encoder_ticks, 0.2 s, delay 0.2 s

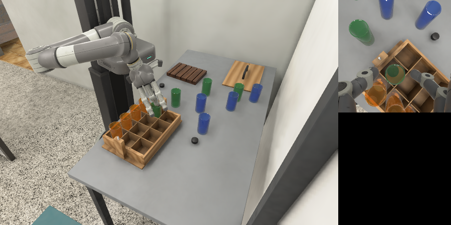R joints 105 96 105 141 -108 96 45, 409 -115 144, 30 28 -91, 77 -63 6, 65, tips 0 -45 176, 30 120 161, 0 43 178, -30 123 158. Torso joints 781. Base. Camera 968 -676 741, -49 57 -66, 76 65 0
3247,3141,3242,3652,815,3139,2563,65,0,-45,176,30,120,161,0,43,178,-30,123,158,781,0,0,2048

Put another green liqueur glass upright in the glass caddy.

3038,3010,3287,3673,808,3224,2766,65,0,-46,175,30,124,157,0,44,178,-30,124,157,780,0,0,2048
